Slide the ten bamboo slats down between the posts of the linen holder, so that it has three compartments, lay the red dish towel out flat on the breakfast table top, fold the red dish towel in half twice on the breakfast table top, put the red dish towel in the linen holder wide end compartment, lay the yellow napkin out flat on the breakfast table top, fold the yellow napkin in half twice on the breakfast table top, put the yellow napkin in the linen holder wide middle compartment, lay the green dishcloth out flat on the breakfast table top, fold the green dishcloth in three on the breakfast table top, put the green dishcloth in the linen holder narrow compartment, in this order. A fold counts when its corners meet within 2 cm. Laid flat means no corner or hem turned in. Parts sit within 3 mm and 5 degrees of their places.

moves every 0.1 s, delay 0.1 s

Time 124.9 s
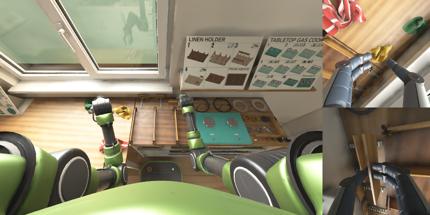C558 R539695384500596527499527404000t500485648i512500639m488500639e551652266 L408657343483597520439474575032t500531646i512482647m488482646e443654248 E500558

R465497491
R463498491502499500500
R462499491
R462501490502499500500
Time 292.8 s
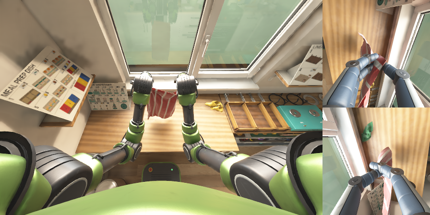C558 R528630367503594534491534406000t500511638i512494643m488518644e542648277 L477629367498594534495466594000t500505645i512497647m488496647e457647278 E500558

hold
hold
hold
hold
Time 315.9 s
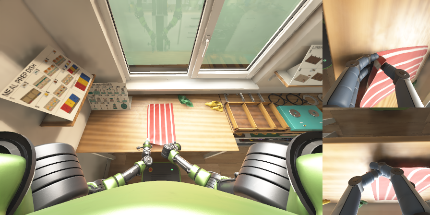C558 R527747307500593537400503492000t500511638i512494643m488517644e565653236 L469748313496585553494447585000t500505645i512497647m488496647e423651229 E500558

R500500499
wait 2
Rt500508493i500489493m500492496 Lt500475484i500522488m500519489
Rt500487503i500509501m500503500 Lt500496495i500501496m500500496
Rt500463508i500527504m500514502 Lt500522500i500478500m500477500
Rt500458508i500540504m500519503 Lt500529501i500473500m500470500
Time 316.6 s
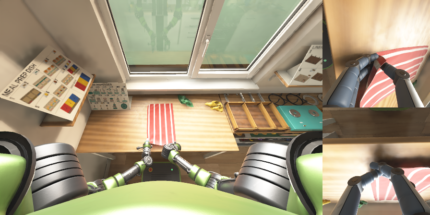C558 R527747307500593537400503492000t500509638i512495643m488517644e566653236 L469748313496585553494447585000t500505645i512496647m488496647e423651229 E500558

Rt500462507m500516502 Lt500531501i500473500m500472501
Rt500476502m500508501 Lt500516500i500483499
Rt500490500i500510500
Lt500501500i500494500m500493500
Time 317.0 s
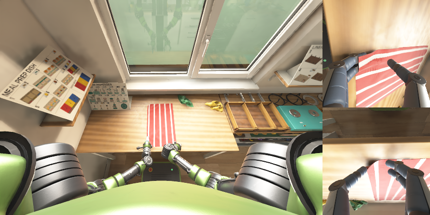C558 R527747307500593537400503492049t500467646i512532647m488535647e566653236 L469748313496585553494447585050t500536645i512469646m488469646e423651229 E500558

Li500494500
Li500494501m500493501
Li500494501m500493501
Li500493501m500493501
R500498498 L499501497m500492501
R501496494 L500499493i500493501
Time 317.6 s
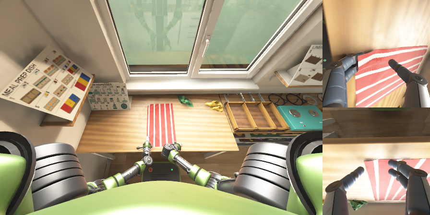C558 R527748307500593537400503492055t500463646i512535647m488535647e565653236 L469747313496585553494447585053t500537645i512467646m488467646e423651229 E500558

R502491489 L500497489m500492501
R503486483500499499500 L500494484i500493501m500492501
R504480483499496498500 L500489481i500494501
R504475487498491497500 L500483479499499500500i500498500
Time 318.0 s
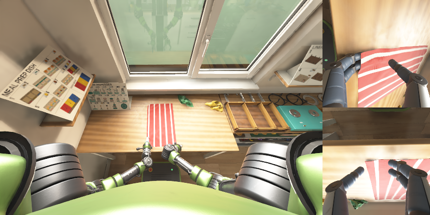C558 R527745304500593537400503492055t500463646i512535647m488535647e568653234 L469746311496585553494447585058t500537645i512462647m488462647e421650229 E500558

R503471494497487496500 L499477482497499500500i500503500m500503500
R501469500496484495500 L498472488494498499500i500505499m500505499
R501469504496483494500 L497468494493498499500
R500470506496482494500 L496466499492497499500m500503500
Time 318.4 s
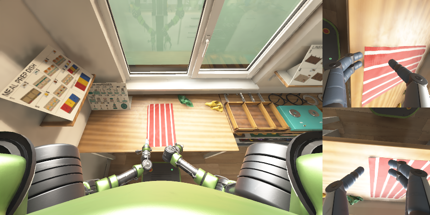C558 R528737301499594535402507480055t500463646i512535647m488535647e574651231 L469740305496586551493449586058t500537645i512462647m488461647e413648229 E500558

R500470507496482494500 L496465501492497499500i500501500
R500470506496482494500 L496465502491497499500
R501472506496484494500 L496466502492497499500
R502475505497485495500 L497470501493498499500
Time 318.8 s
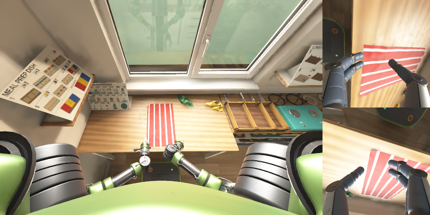C558 R528727303499595530409511461055t500463646i512535647m488535647e576650228 L468730305496591542490458590056t500537645i512464646m488464647e410645222 E500558

R502480504497488496500 L497475500494498500500
R501485503498490497500 L497481500495499500500
R501490502 L499487500497499500500
R501494501500496498500 L499492500
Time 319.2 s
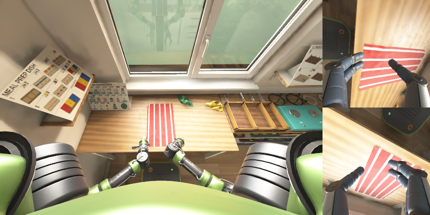C558 R528720305500596526416514448055t500463646i512535647m488535647e577649226 L467721305495593535488464593055t500537645i512464646m488464647e410644218 E500558

R500497500500498499500
hold
L500500500
hold
